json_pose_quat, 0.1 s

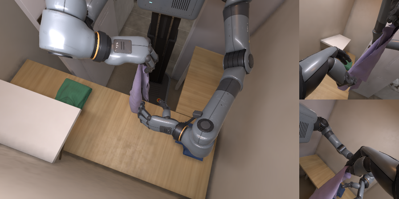R 491 -27 1486, -21 34 -92, -20 90 38, 0, tips 13 45 123, 24 51 125, 6 54 126, -13 47 121. L 556 25 1305, -78 -37 -50, -42 91 -1, 53, tips 17 -12 123, 27 -81 124, 6 -83 125, -16 -83 121. Base. Camera 749 6 1887, -34 1 -94, -21 98 8
{"right": {"position": [0.491, -0.027, 1.486], "rotation": [0.085, 0.121, -0.972, -0.183], "gripper": 0.000, "thumb": [0.013, 0.045, 0.123], "index": [0.024, 0.051, 0.125], "middle": [0.006, 0.054, 0.126], "ring": [-0.013, 0.047, 0.121]}, "left": {"position": [0.556, 0.025, 1.305], "rotation": [0.487, 0.184, -0.846, 0.112], "gripper": 0.053, "thumb": [0.017, -0.012, 0.123], "index": [0.027, -0.081, 0.124], "middle": [0.006, -0.083, 0.125], "ring": [-0.016, -0.083, 0.121]}, "base": [0.000, 0.000, 0.000]}

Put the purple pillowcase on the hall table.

{"right": {"position": [0.490, -0.026, 1.486], "rotation": [0.085, 0.122, -0.972, -0.183], "thumb": [0.020, 0.069, 0.112], "index": [0.022, 0.035, 0.117], "middle": [0.006, 0.042, 0.121], "ring": [-0.012, 0.047, 0.121]}, "left": {"position": [0.542, 0.015, 1.293], "rotation": [0.500, 0.172, -0.842, 0.106], "gripper": 0.049, "thumb": [0.017, -0.016, 0.123], "index": [0.027, -0.078, 0.124], "middle": [0.006, -0.082, 0.124], "ring": [-0.016, -0.081, 0.121]}}
